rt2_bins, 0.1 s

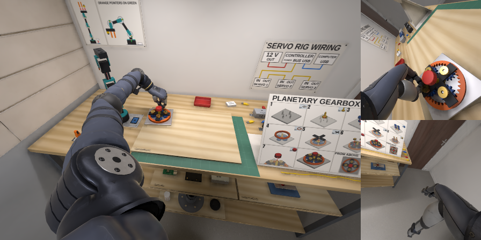R 390 -433 268, 0 0 -100, 100 0 0, 96, tips 15 -12 123, 21 106 124, 4 106 125, -13 107 122, -28 104 102. L 453 695 55, 11 9 -99, -69 73 -1, 0, tips 11 -51 118, 17 -53 122, 6 -44 64, -10 -42 57, -22 -42 52. Base. Head 52 40. Camera 103 67 546, 47 60 -64, 79 -62 0

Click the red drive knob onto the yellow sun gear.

0 128 128 128 128 128 128 0 128 128 128 128 128 128 128 128 128 128 128 128 128 128 128 128 128 128 128 128 128 202 128 131 128 128 125 128 128 128 127 127 128 129 128 128 129 128 128 128 128 128
